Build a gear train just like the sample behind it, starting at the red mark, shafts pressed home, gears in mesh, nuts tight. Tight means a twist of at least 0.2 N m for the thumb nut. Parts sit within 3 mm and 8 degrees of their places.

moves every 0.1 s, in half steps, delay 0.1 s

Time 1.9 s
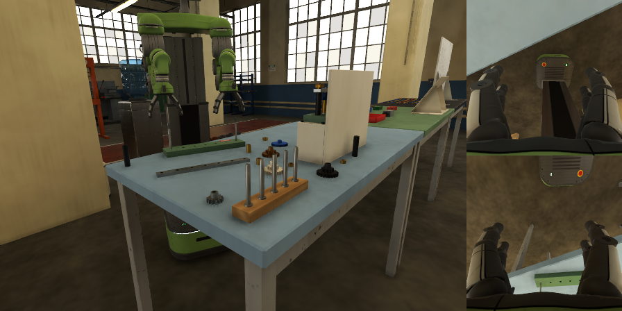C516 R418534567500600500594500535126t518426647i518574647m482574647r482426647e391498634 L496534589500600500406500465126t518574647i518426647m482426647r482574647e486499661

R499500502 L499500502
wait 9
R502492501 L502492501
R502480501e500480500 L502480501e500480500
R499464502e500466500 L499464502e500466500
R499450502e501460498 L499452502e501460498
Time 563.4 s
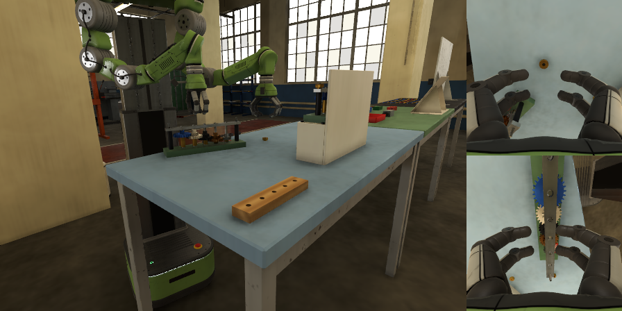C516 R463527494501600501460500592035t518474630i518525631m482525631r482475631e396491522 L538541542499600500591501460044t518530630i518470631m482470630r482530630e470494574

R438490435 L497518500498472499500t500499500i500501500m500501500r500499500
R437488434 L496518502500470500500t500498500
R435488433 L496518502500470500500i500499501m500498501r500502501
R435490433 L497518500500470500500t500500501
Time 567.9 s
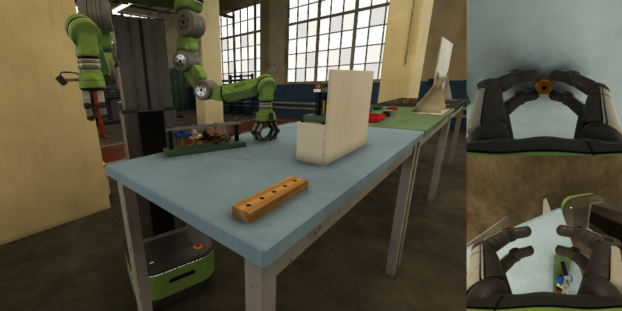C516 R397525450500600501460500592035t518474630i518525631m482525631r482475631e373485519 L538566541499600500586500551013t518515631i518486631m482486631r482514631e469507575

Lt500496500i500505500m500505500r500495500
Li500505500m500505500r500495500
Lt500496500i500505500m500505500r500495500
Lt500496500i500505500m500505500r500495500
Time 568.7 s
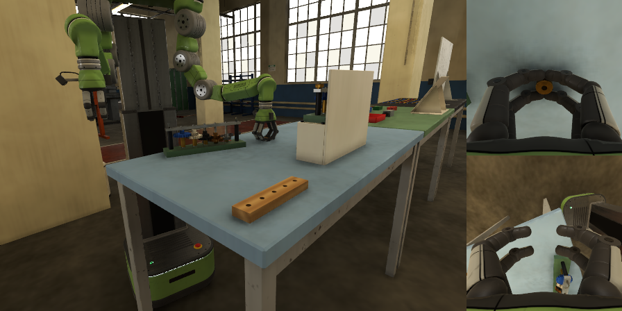C516 R397525450500600501460500592035t518474630i518525631m482525631r482475631e373485519 L537566541499600500586501551000t518507630i518494630m482494631r482506631e469507575

Lt500492494i500513490m500514490r500486490
Lt500492494i500514491m500515490r500485490
Lt500492495
Li500513492
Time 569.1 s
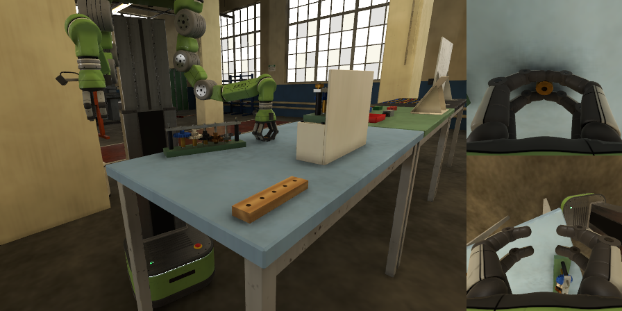C516 R397525450500600501460500592035t518474630i518525631m482525631r482475631e373485519 L538566541499600500586501551000t518506629i518496629m482494630r482506630e469507575

L497496500
L497494500
L499494502
L499492502
L499490502
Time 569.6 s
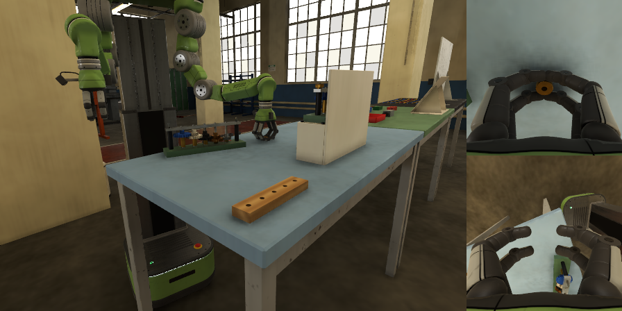C516 R397525450500600501460499592035t518474630i518525631m482525631r482475631e373485519 L537565541499600500586501551000t518506629i518496629m482494630r482506630e468507575

L499490502
L499490502
L499490502
hold
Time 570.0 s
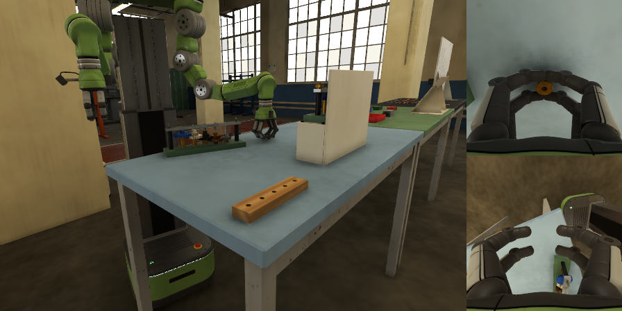C516 R397525450500600501460500592035t518474630i518525631m482525631r482475631e373485519 L537564541500600500586500551000t518506629i518496629m482494630r482506630e469506575

hold
hold
L497490498500494500500
L495482496500488500500
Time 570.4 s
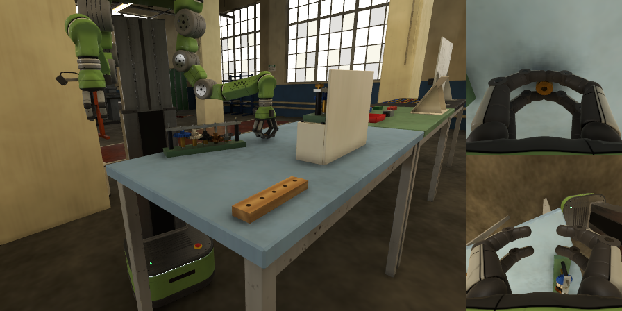C516 R397525450500600501460499592035t518474630i518525631m482525631r482475631e373485519 L537563541499600500585501552000t518506629i518496629m482494630r482506630e469506575

L494474495500484500500
L490470493500480500500
L490462490500474500500
L490456490500468500500
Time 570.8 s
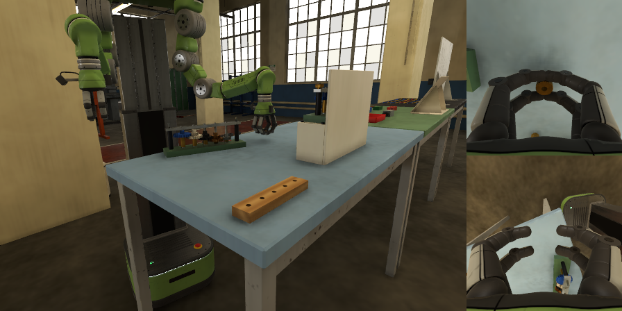C516 R397525450500600501460499592035t518474630i518525631m482525631r482475631e373485519 L536556539500600500576500565000t518506629i518496629m482494630r482506630e468505575

L488452489500466500500
L485452487500464500500
L483452483500462500500
L480456483500464503500
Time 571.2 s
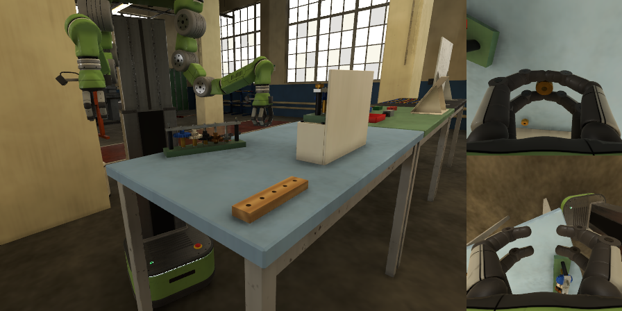C516 R397525450500600501460499592035t518474630i518525631m482525631r482475631e373485519 L533545536501600500553500585000t518506629i518496629m482494630r482506630e468503574

L476462482500464503500
L476470482500464500500
L476474482500464500500
L473478483499464502500
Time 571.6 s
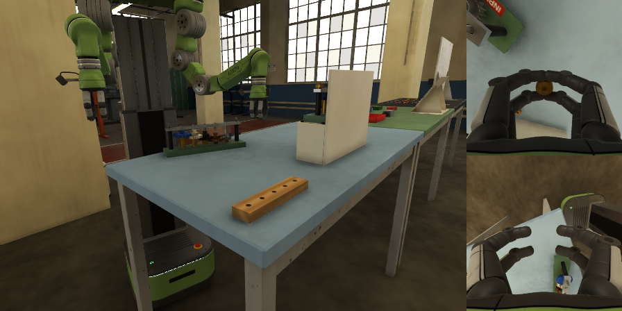C516 R397525450500600501460499592035t518474630i518525631m482525631r482475631e373485519 L528539532500600500532500595000t518506629i518496629m482494630r482506630e468501573

L470482483499462502500
L469482482500462500500
L469482482502464501500
L469482482500464500500
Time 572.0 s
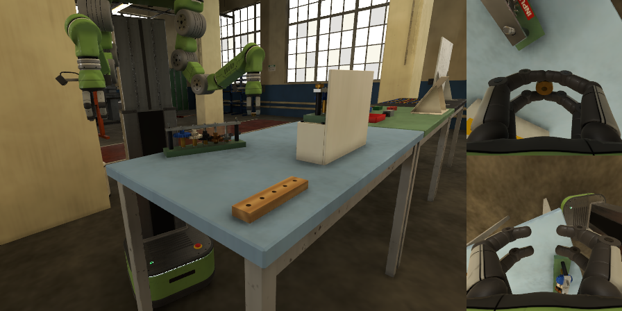C516 R397525450500600501460499592035t518474630i518525631m482525631r482475631e373485519 L522535528500600500504500600000t518506629i518496629m482494630r482506630e466500573

L470486483500466500500
L473490485499468502500
L478492489499472502500
L482494491500476500500
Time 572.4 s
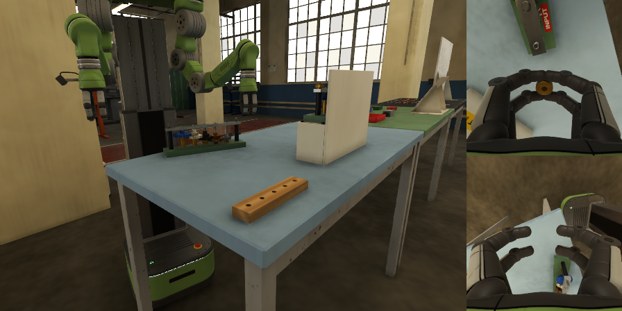C516 R397525450500600501460499592035t518474630i518525631m482525631r482475631e373485519 L516533524500600500480500598000t518506629i518496629m482494630r482506630e464498573

L482496491500480500500
L480496493499482502500
L478498493499482502500
L479500495500482500500
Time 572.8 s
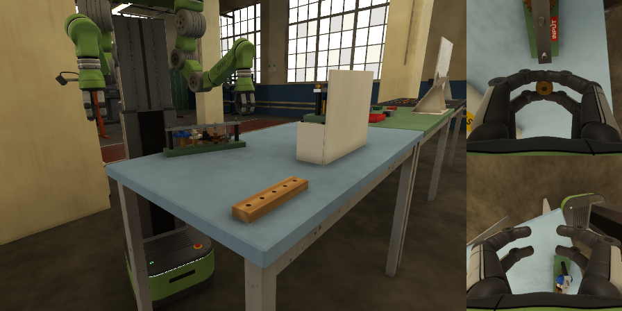C516 R397525450500600501460499592035t518474630i518525631m482525631r482475631e373485519 L512533522500600500466500594000t518506629i518496629m482494630r482506630e462498574

L482502494500484500500
L481502496500484500500
L482502497500484500500
L482504497499484502500
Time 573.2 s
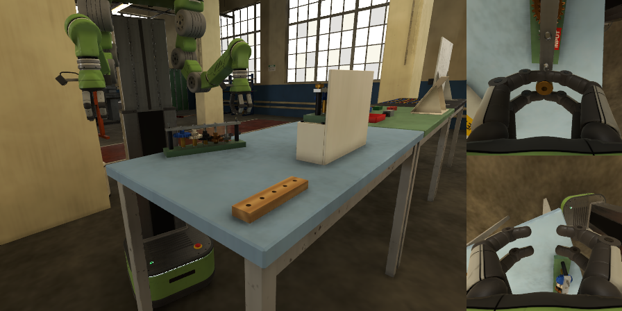C516 R397525450500600501460499592035t518474630i518525631m482525631r482475631e373485519 L508533521500600500453500588000t518506629i518496629m482494630r482506630e461498575

L482504497499484502500
L482504497500484500500
L484504498500486500500
L488504499500488500500
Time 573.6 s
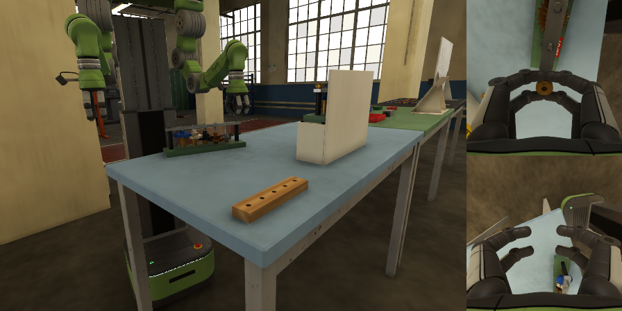C516 R397525450500600501460499592035t518474630i518525631m482525631r482475631e373485519 L504535520500600500444500583000t518506629i518496629m482494630r482506630e460499575

L493502500
hold
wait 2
L500500503
hold
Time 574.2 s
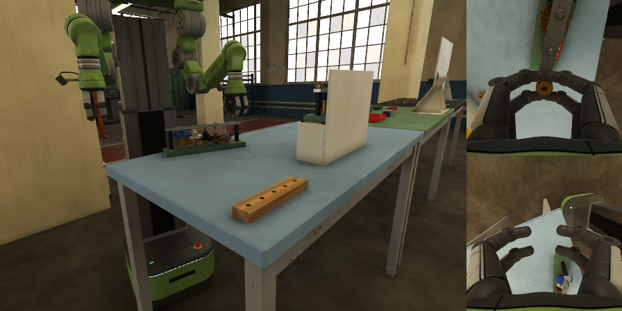C516 R397525450500600501460500592035t518474630i518525631m482525631r482475631e373485519 L504535520500600500442500581000t518506629i518496629m482494630r482506630e459500576

L500502500e499496502
L500502500
L499502502
L499502502
